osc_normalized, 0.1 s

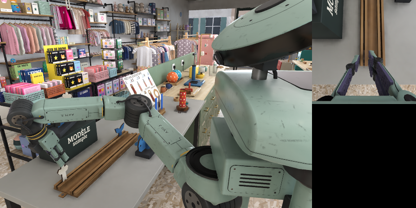R 767 -208 126, -11 -39 -91, -96 28 0, 24. Base. Camera 305 430 586, 12 -94 -33, -99 -13 -1

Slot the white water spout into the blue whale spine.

[0.002, 0.003, -0.064, 0.000, 0.000, 0.000, 0.60, 0.000, 0.000, 0.000]
